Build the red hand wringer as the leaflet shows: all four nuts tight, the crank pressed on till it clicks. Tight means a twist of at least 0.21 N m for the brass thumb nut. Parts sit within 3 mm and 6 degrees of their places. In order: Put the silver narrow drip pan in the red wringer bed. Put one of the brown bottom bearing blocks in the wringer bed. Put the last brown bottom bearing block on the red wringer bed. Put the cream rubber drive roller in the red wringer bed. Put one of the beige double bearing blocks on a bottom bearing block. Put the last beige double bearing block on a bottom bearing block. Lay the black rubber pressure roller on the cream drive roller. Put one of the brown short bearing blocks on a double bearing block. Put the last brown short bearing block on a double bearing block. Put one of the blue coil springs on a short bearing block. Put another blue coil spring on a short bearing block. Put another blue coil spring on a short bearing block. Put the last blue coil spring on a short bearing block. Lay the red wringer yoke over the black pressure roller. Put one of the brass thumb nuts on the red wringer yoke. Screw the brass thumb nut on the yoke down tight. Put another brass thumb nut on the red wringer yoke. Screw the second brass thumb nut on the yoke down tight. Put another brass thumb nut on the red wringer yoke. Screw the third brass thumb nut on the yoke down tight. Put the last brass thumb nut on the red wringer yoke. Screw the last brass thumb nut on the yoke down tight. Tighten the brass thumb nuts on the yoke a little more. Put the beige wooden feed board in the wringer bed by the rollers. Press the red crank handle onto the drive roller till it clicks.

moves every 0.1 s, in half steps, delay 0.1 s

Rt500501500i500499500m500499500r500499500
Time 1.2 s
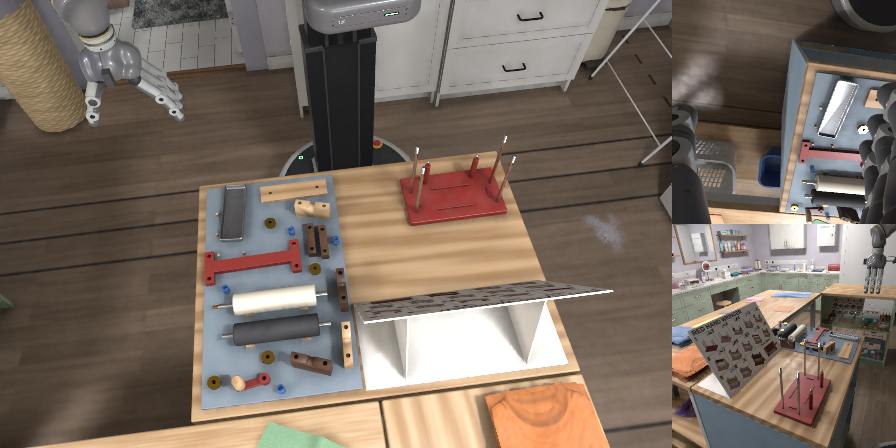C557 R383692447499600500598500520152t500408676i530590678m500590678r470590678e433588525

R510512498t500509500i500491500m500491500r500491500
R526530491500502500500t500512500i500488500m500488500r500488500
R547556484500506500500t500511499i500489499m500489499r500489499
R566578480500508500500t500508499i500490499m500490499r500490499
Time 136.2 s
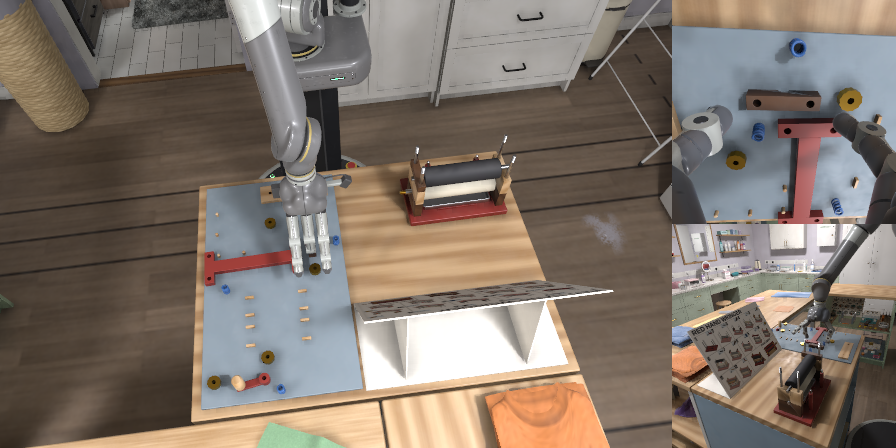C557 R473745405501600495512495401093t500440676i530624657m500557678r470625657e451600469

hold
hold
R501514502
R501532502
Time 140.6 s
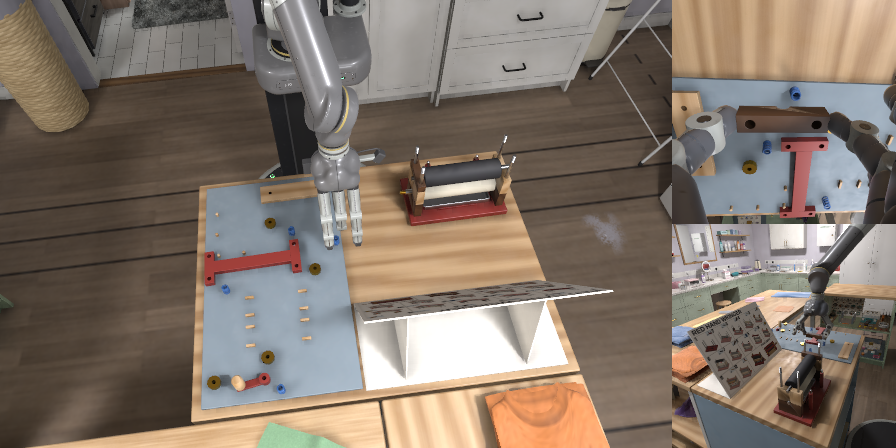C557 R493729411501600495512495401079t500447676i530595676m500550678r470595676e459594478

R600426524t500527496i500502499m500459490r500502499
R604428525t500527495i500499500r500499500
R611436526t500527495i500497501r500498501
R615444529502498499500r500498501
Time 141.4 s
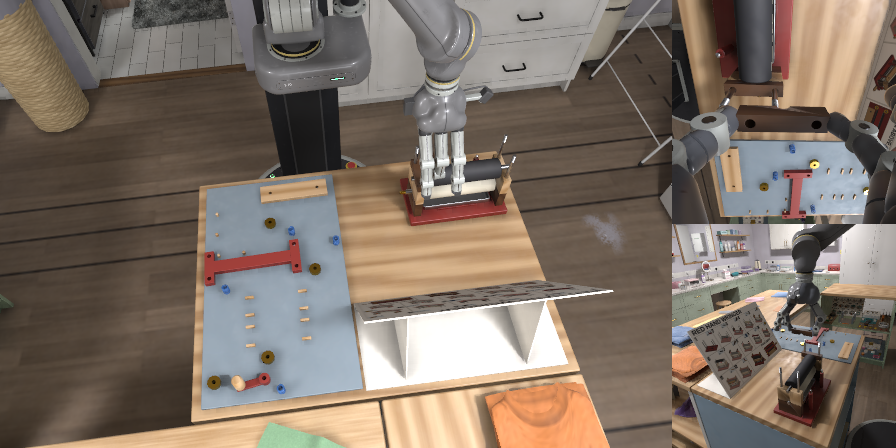C557 R543703423501600496513495401077t500448676i530595676m500549678r470595676e473591485

R620494542500498500500t500513499i500501500m500479497r500501500e551526463
R620500546t500523497i500503499m500466493r500503499e556530463
R615506544t500527495i500502499m500460490r500502499
R604510540t500528495i500499500
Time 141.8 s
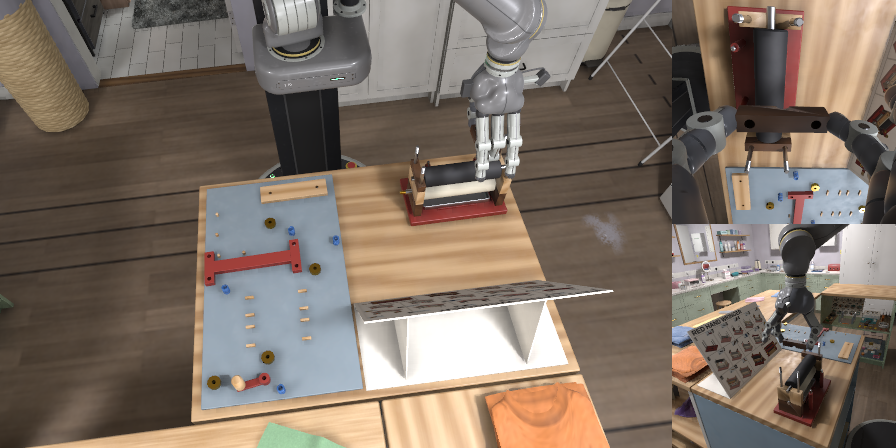C557 R570702432500600496514496401078t500448676i530596676m500548678r470596676e485597477

R583518530r500499500
R552526519m500460490r500499501
R524524509
R507510501
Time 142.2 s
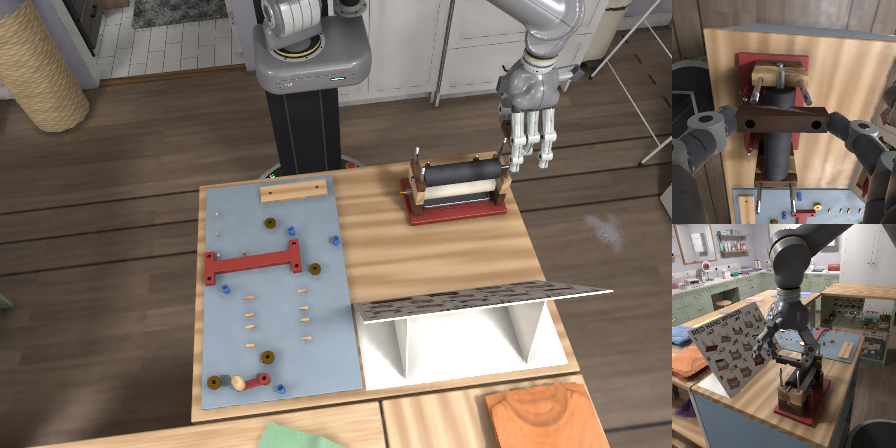C557 R586706437500600496514496401077t500448676i530595676m500548678r470596676e498604472

hold
hold
R498500501
R498504501499500498500
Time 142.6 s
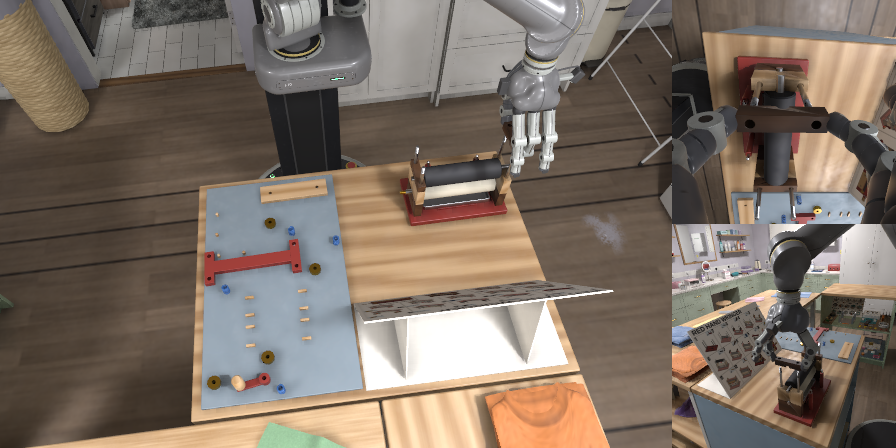C557 R586707437501600496514496401077t500448676i530595676m500548678r470595676e499604472

R500510500
R500512500499500498500
R500510500
R500508500
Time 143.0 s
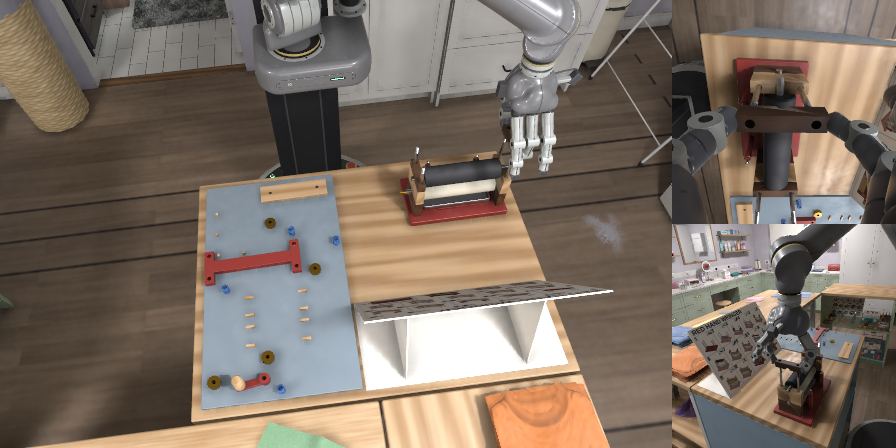C557 R586709437502600495514495401077t500448676i530595676m500548678r470595676e499604472

R500506500
R500506500
R500506500
R500506500
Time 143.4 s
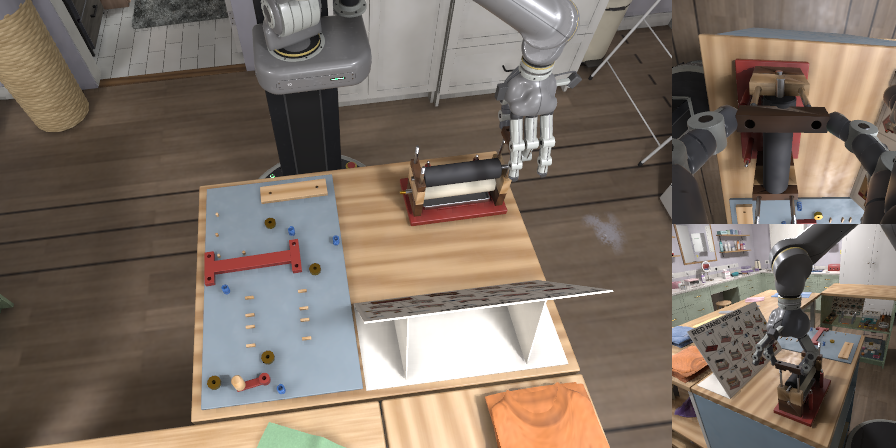C557 R587711437502600495514495401077t500448676i530595676m500548678r470595676e499605471

hold
hold
hold
R500506500
R500514500
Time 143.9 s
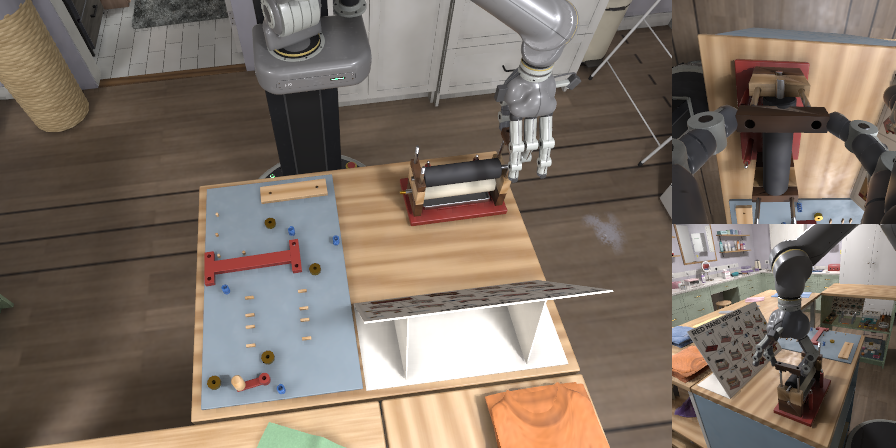C557 R587711437502600495514495401077t500448676i530595676m500548678r470595676e499605471

R501516502
R500512500
R500508500
R500506500
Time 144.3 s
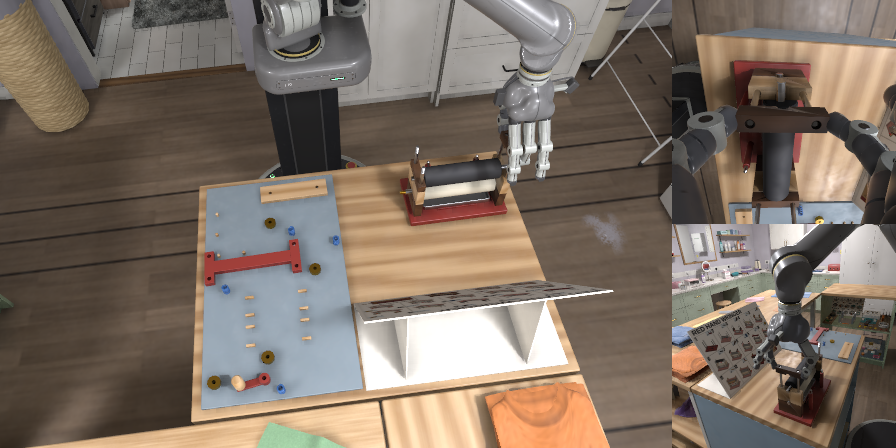C557 R587714437502600495514495401077t500448676i530595676m500548678r470595676e500606470

R501506502
R501506502
hold
hold
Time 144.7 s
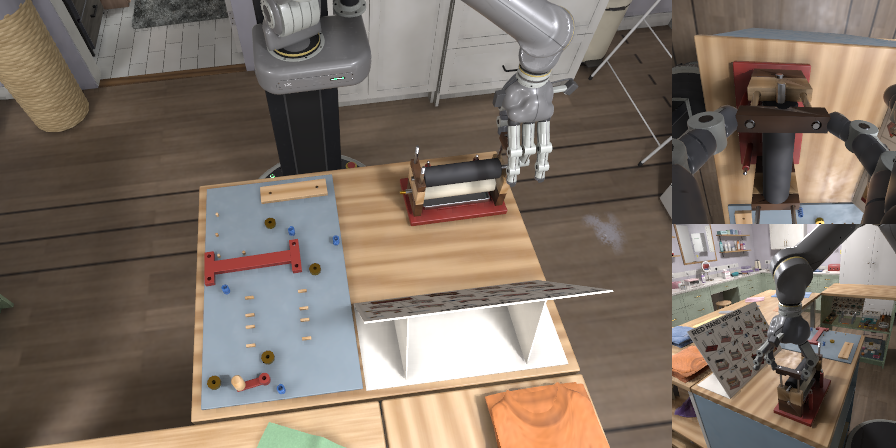C557 R587715438502600495513494401077t500448676i530595676m500548678r470595676e500606470

R500500500
R500494500
hold
R503498501
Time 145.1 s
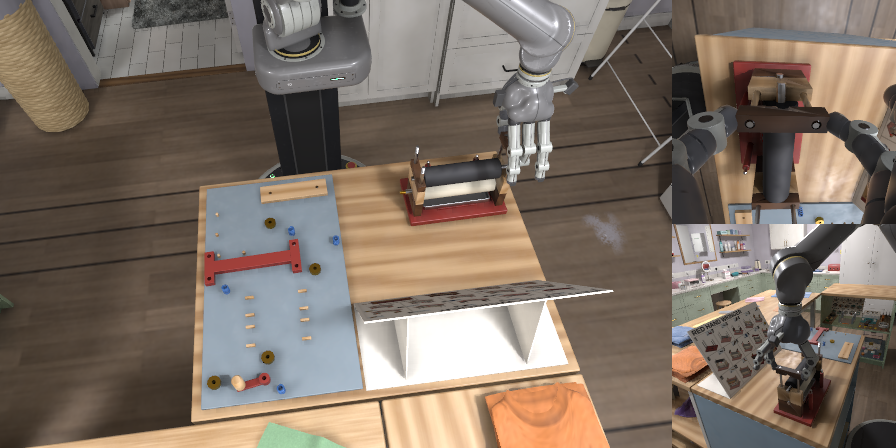C557 R587715438502600495514495401077t500448676i530595676m500548678r470595676e500606470

hold
R501500502
hold
R498502501
hold
R499502498
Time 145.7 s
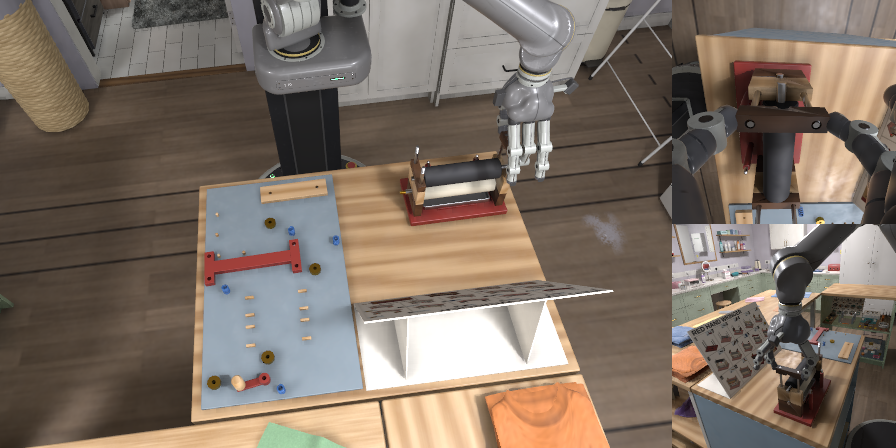C557 R586715438502600495514495401077t500448676i530595676m500548678r470595676e500606470

R501502497
R501502497
hold
R500504500
R501504502
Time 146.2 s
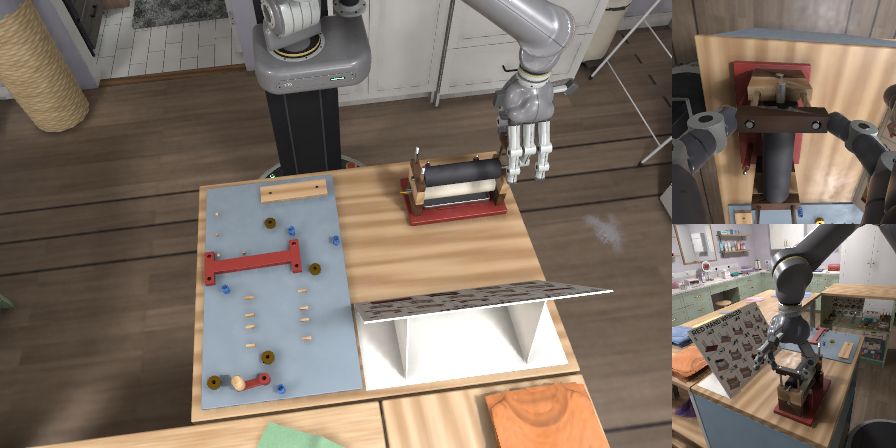C557 R587715437502600495514495401077t500448676i530595676m500548678r470595676e500606470

hold
R500506500
R499508498
R500508500
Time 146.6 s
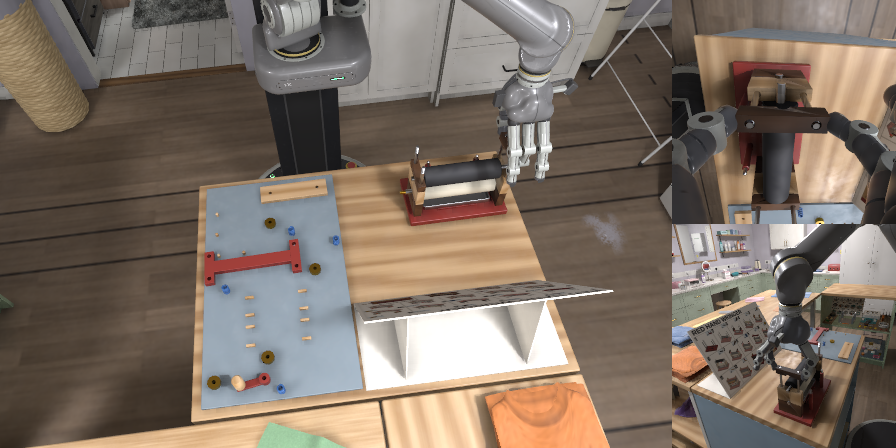C557 R587715438502600495514494401077t500448676i530595676m500548678r470595676e500606470

hold
hold
hold
R500516500
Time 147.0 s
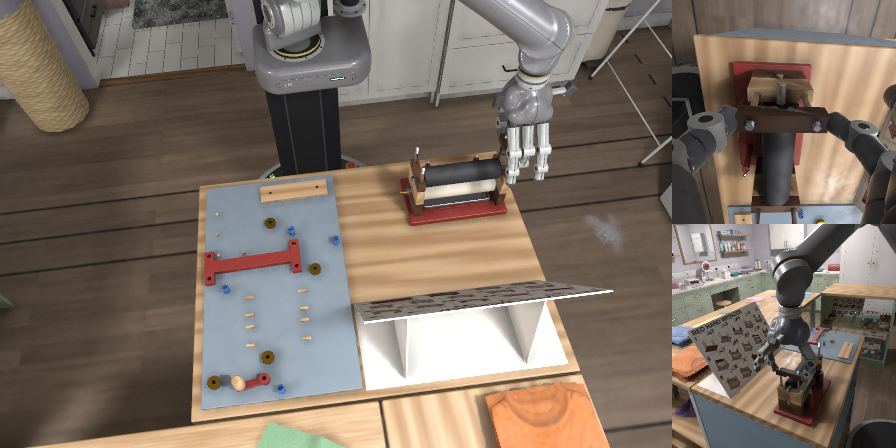C557 R586716438502600495514495401077t500448676i530595676m500548678r470595676e500606470

R500532500
R501538502e508516483
R501536502
R500534500
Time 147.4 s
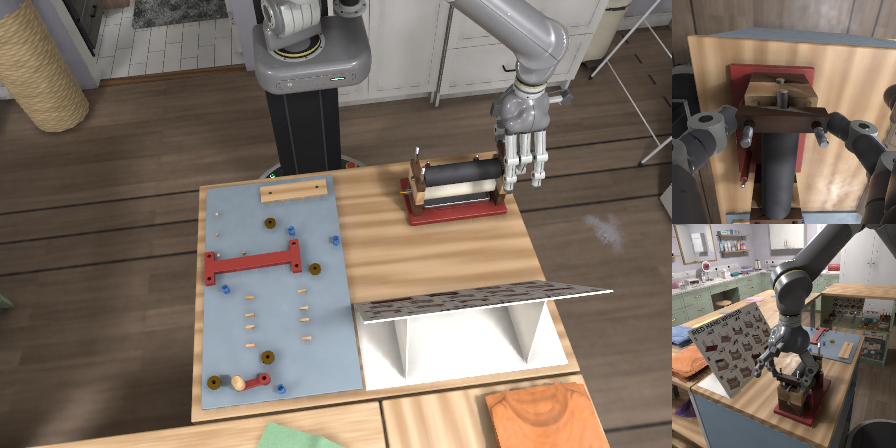C557 R587723438502600495514495401077t500448676i530595676m500548678r470595676e501608468

R500528500
R500518500
R500512500
hold
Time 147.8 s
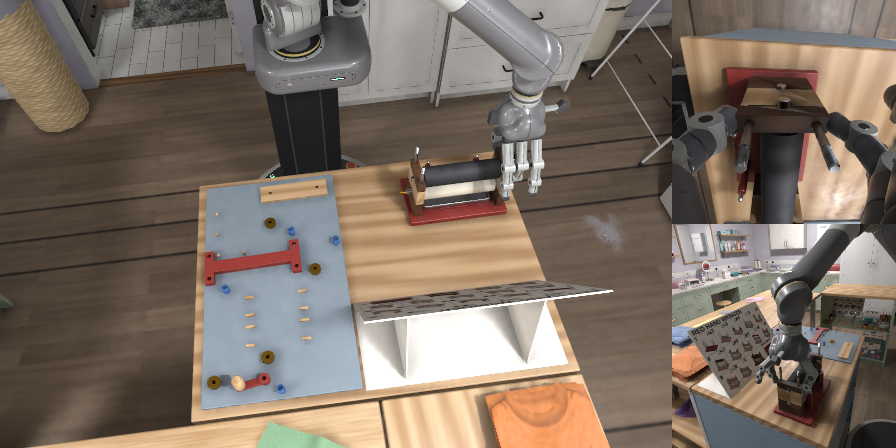C557 R586728438502600495514495401077t500448676i530595676m500548678r470595676e503611466

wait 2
R500500500t500514498m500479497
Rt500499500m500499500
R500490500m500501500
R498474501
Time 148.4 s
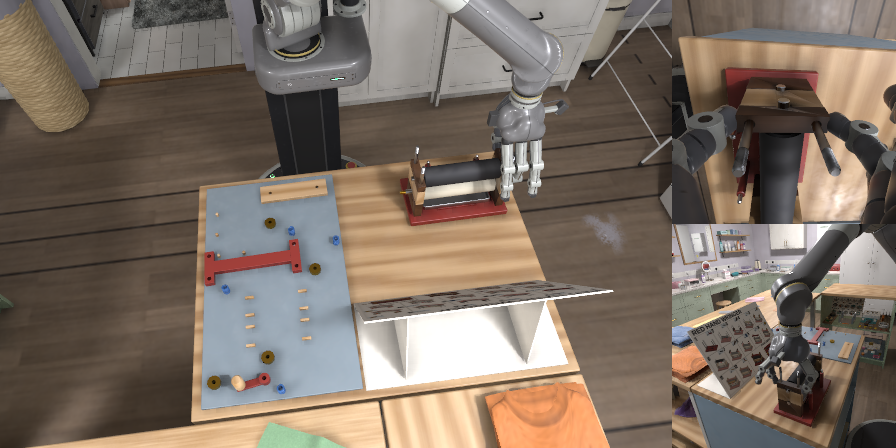C557 R586729437502600495514495401079t500447676i530595676m500549678r470595676e503611466

R498452501
R499428498t500488500i500529482m500495500r500529481
R501424497t500494501i500524486m500486499r500524485
R500438500t500503500i500511494m500483498r500511493
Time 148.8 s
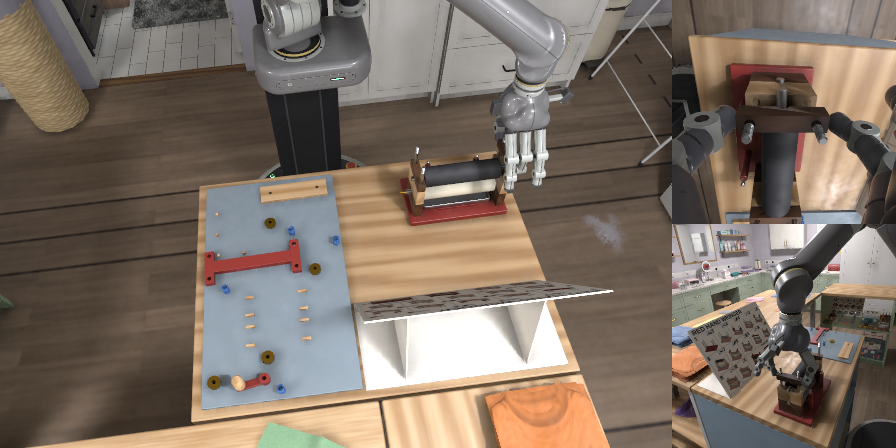C557 R586718437502600495514495401083t500444676i530602673m500550678r470602673e500607469

R500462500t500511500i500494504m500484498r500493505
R500484500t500500499i500508493m500518501r500508494
hold
hold
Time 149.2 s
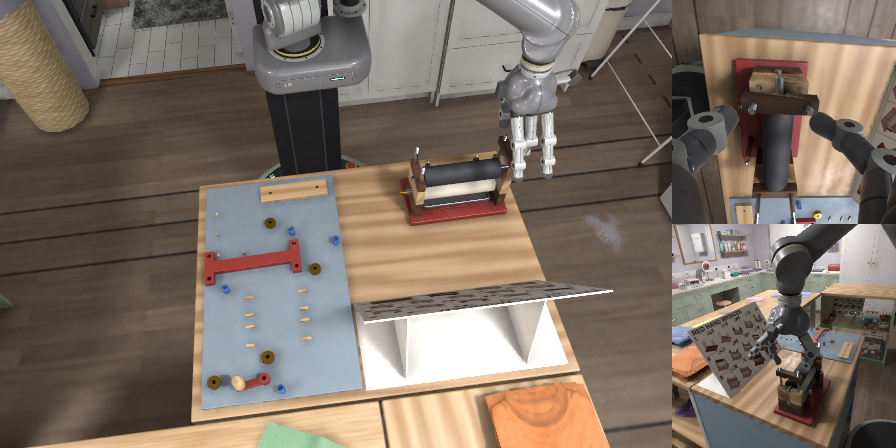C557 R586709437502600495514495401069t500445677i530614666m500537677r470614666e498604472

hold
Rt500498500i500501499m500504500
Rt500498500
hold
hold
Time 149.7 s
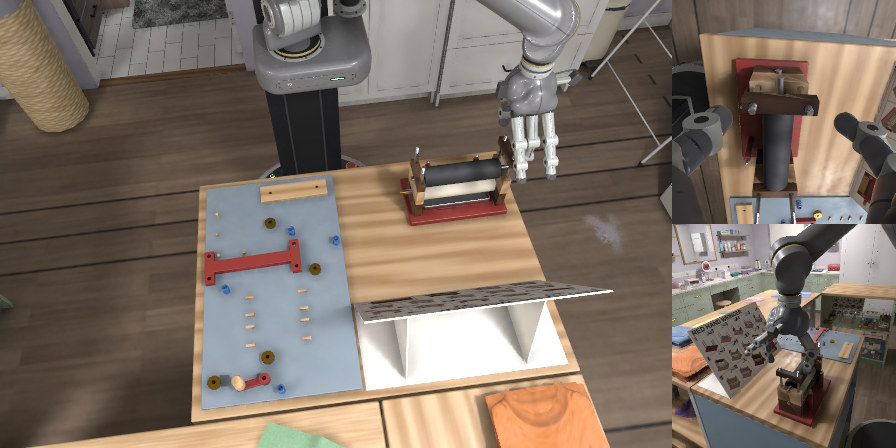C557 R586709437502600495514495401096t500439676i530624657m500558678r470624657e499604472

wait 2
R501516502
R499532503499500503500
R498536501
R498530501
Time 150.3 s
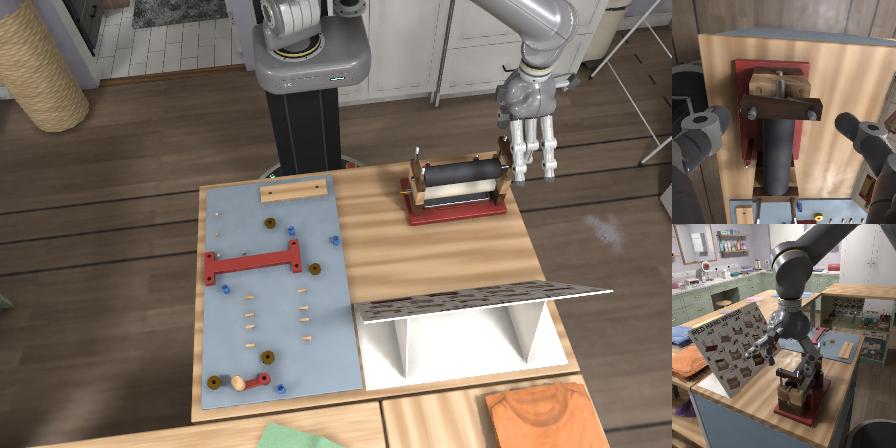C557 R586714438501600495514495401096t500439676i530624657m500558678r470624657e500606471

R496524502
R498518501
R500510500
R500502500
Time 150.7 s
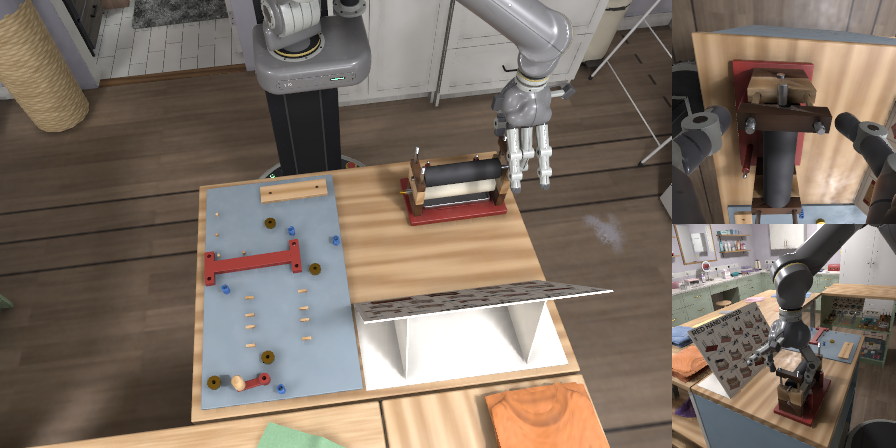C557 R586718438501600495514495401096t500439676i530624657m500559678r470624657e501607470

Re498504494
hold
hold
hold
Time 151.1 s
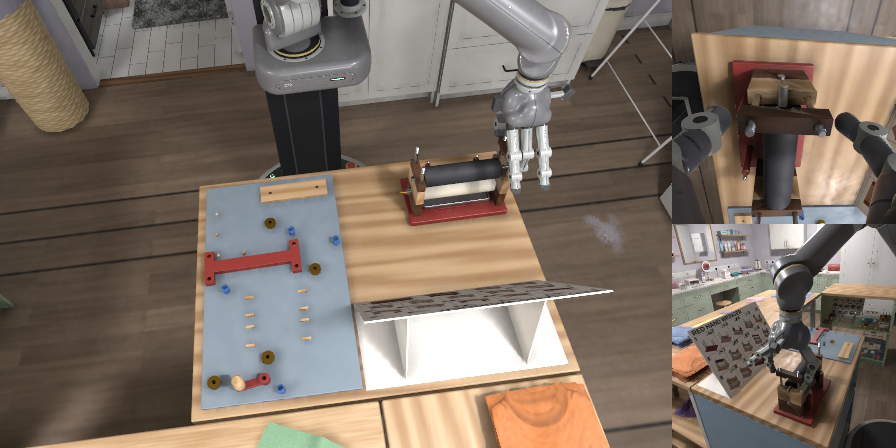C557 R586719438501600495514495401096t500439676i530624657m500558678r470624657e501608469

hold
Rt500506500m500496500
hold
Rt500505500m500496500
Rm500495500
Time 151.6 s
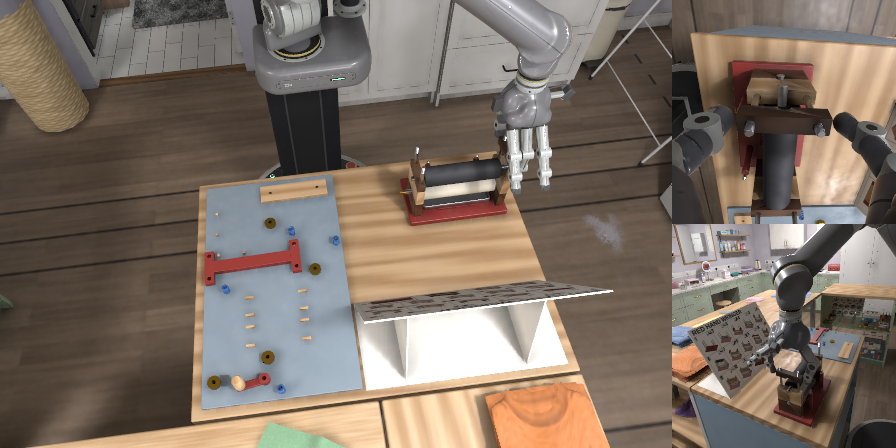C557 R586719438501600495514495401090t500443676i530624657m500556678r470624657e501608469

hold
Rt500497500m500495500
Rt500506499i500498502m500491499r500499501
Rt500516499i500494505m500478497r500496503
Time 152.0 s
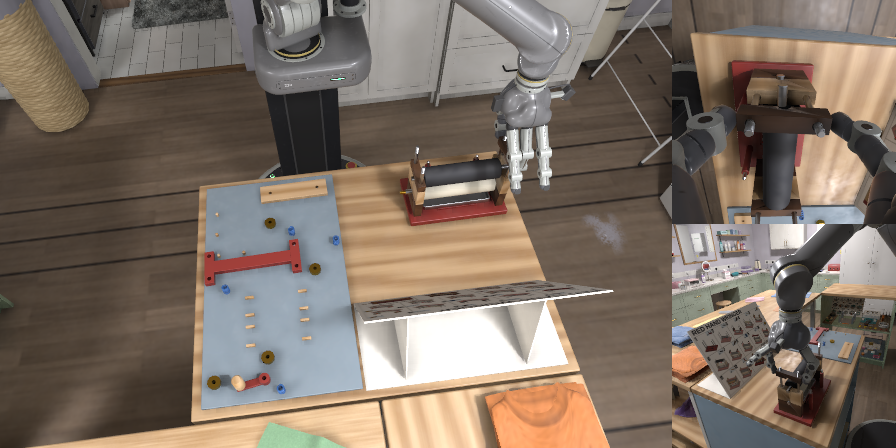C557 R586719438501600495514495401084t500444676i530624657m500552678r470624657e501608469

Rt500525497i500493506m500465493r500493506
Rt500518498i500492506m500472495r500493506
Rt500513499i500492506m500479497r500492506
Rt500508499i500492506m500486498r500492506
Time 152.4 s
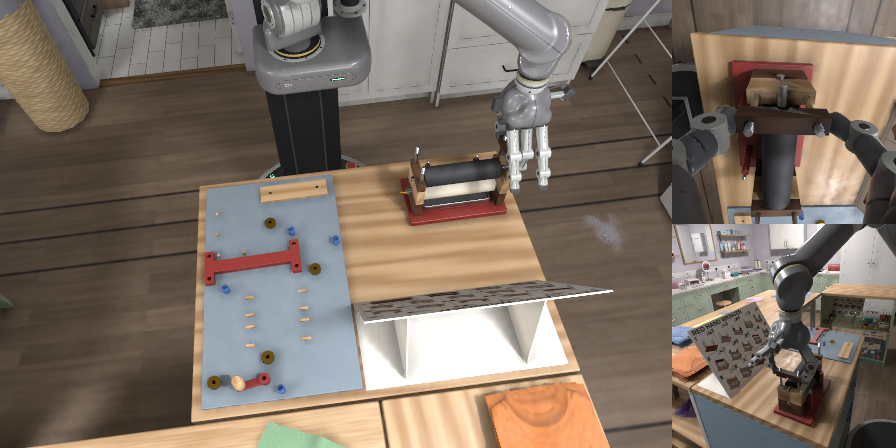C557 R586719438501600495514495401078t500448676i530618663m500549678r470619662e501608469

Rt500505500i500492505m500491499r500492506
Rt500503500i500492505m500493500r500492505
Ri500492505m500494500r500494504
Rt500504500i500492505m500492500r500498501
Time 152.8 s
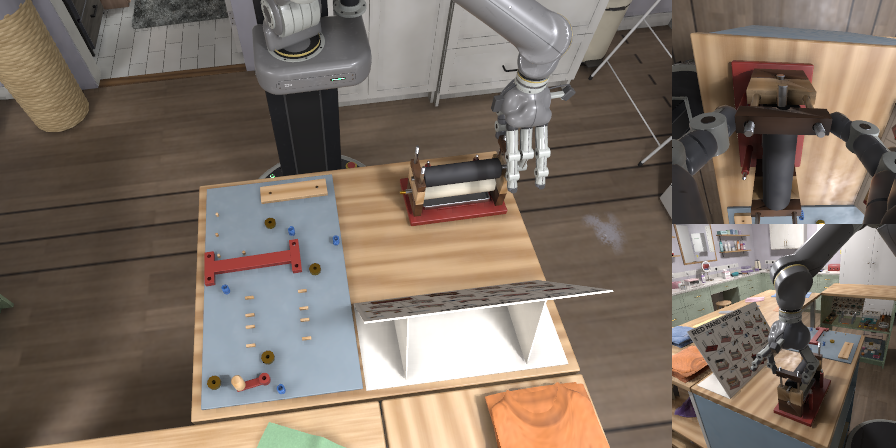C557 R586719438501600495514495401080t500447676i530608669m500550678r470609669e501608469

Rt500507500i500492504m500488499r500497502
R500506500t500508499m500485498
R500520500t500511499i500496502m500483498
R500530500t500510499i500497501m500484498
